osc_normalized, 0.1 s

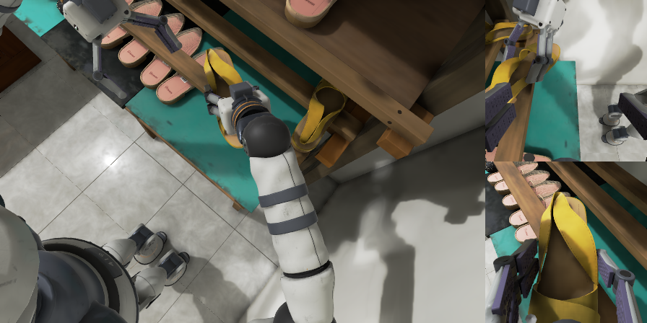R 523 22 216, 40 62 -67, 85 -53 1, 71. L 425 127 288, 0 -79 -61, -100 0 0, 120. Camera 296 -158 726, 24 11 -96, 64 -76 7

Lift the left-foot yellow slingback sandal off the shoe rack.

[-0.073, -0.009, 0.006, -0.001, -0.004, 0.108, -0.02, 0.000, 0.000, 0.000, 0.000, 0.000, 0.000, -1.00]
